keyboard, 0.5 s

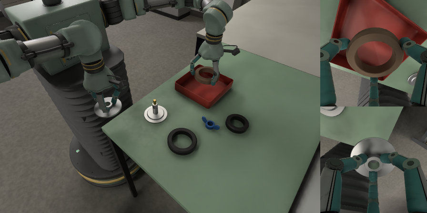R -197 458 445, 0 100 0, -81 0 -58, 29, tips 0 -22 146, 20 11 145, -21 11 145. L 183 492 645, 0 100 0, 27 0 -96, 97, tips 0 59 147, 48 -26 147, -48 -26 147. Camera 582, -2 73 68, 100 3 0

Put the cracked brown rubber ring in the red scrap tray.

R> x15 L> a3 f46 w5 x15
